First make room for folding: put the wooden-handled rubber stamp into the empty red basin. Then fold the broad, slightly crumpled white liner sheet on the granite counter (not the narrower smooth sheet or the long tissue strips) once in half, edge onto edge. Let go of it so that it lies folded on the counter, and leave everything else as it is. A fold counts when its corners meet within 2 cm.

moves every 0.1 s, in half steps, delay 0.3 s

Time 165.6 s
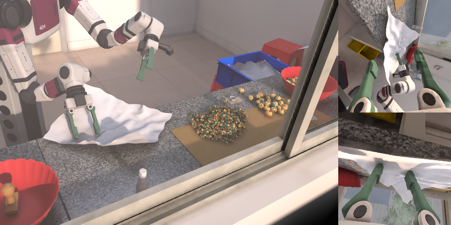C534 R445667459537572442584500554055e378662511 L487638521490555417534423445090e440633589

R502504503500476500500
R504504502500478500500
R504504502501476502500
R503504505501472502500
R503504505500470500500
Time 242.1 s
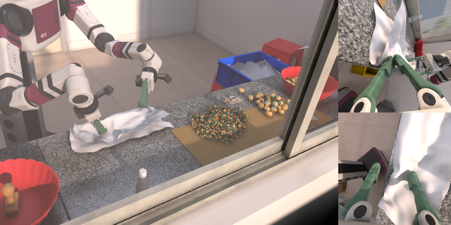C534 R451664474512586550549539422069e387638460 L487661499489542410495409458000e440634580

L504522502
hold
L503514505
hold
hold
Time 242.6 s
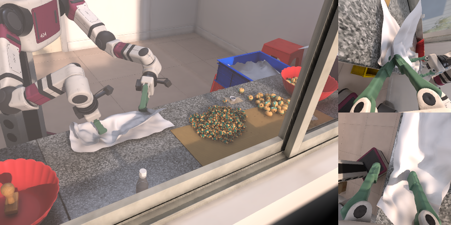C534 R451664475512585551549539422069e387638460 L488665498489541410494409459000e442632580

hold
R499504498
L504508502503500501500
R501506497 L505512504504500502500
L509512506
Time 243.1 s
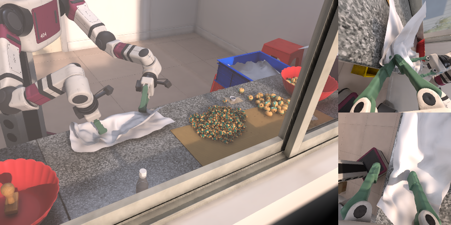C534 R451664475512585551549539422069e387638460 L488666499489542410495409459000e441632580

R500506500501502502500 L514512508503498501500
L518510510503496501500
R501506497 L520508513503494501500
L520508513
L522508512500494500500
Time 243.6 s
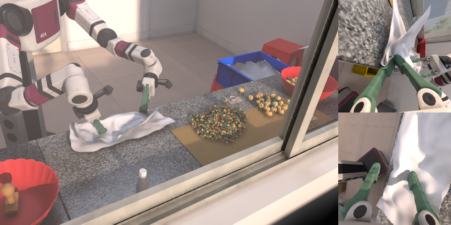C534 R451664475513585551549539422069e387638460 L489667499489543410495409458000e443629580

L521506511500494500500
L518506510503494501500
L514506508503494501500
L509506504
hold
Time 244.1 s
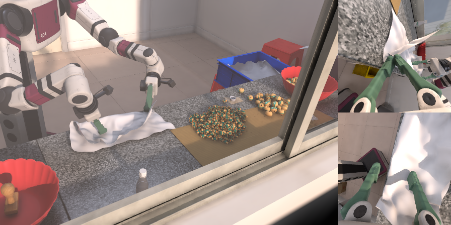C534 R451664475513585551549539422069e387638460 L493667502494543410498410457000e445628582

hold
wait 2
R505510492
R509514488
R511514484
R511512484
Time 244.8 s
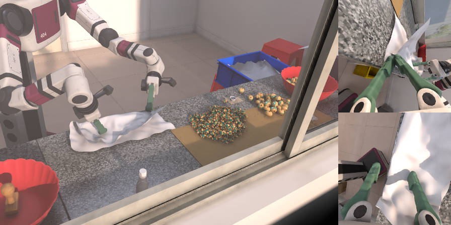C534 R451664475513585551549539422069e388638460 L494667502495543410498410457000e444629582

R512512485
R511512488
R511510488 L503508498
R513508490 L503512498
R509498495496502498500
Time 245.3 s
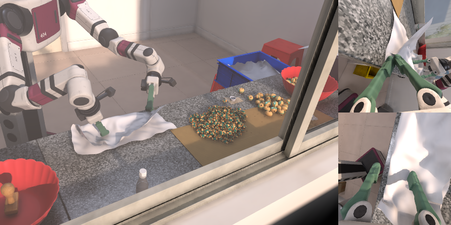C534 R454664472513585551549539422068e391637461 L494667503495543410498410457000e444629582

R504486502490502492505 L503512501501500502500
R501474509487502487500
R501466513489502486500
R502464518489502483500
R505462523489502479500
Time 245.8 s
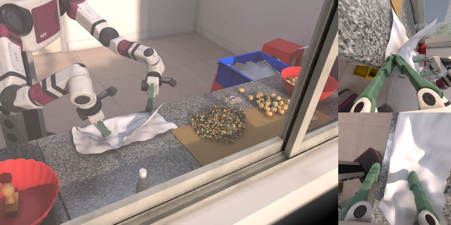C534 R455662471517587546550533420069e389637460 L494667502495543410498410457000e445628582

R508458532489502474500
R514454538489502471507
R531462542489500471500
R551474544488498472500
R571488546486498473500
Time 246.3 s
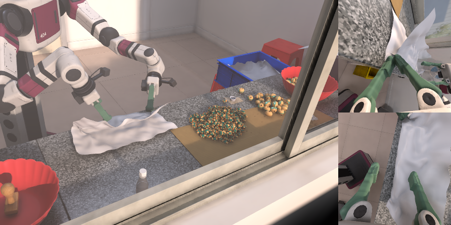C534 R456650478536587534552512416075e382635456 L494667502495543410498410457000e445628582

R583500547487500475500
R586504548488500477500
R582506548487500480500
R565506537488500484500
R546506525490500487500
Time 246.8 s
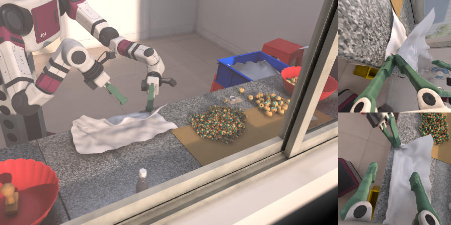C534 R472645491558578525553488416081e402650480 L494667502495543410498410457000e445628582

R526504512
R510504501499500498500
R503504498
hold
hold
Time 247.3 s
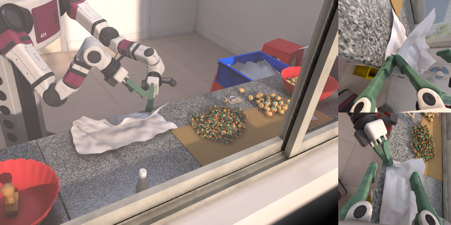C534 R485645498566572519551475418081e410653496 L494667502495542410498409458000e445628582

hold
R505504497
R507504496
hold
hold
R513508490502500503490
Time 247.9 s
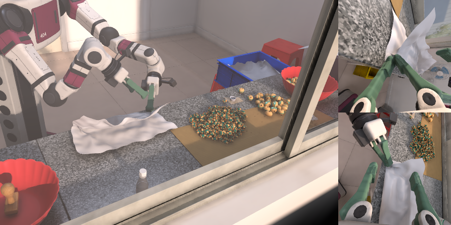C534 R485646498566572520551475418081e409653496 L494667502495543410498410457000e445628582

R519514481503502508481 L501514502
R522520475505502511500
R524526471507502512479
R526532470507502512500
R524536474506502513494
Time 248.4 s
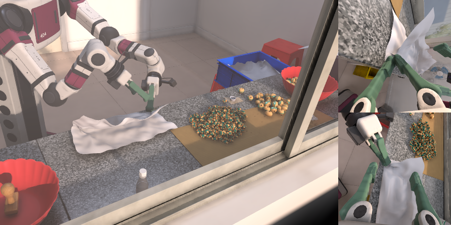C534 R488648495563575521552480417079e411650492 L494667502495542410498409458000e445627582

R520540478506500513500
R517542482506500513515
R513546487507502515500
R509548492507502515514
R505544497503500508500
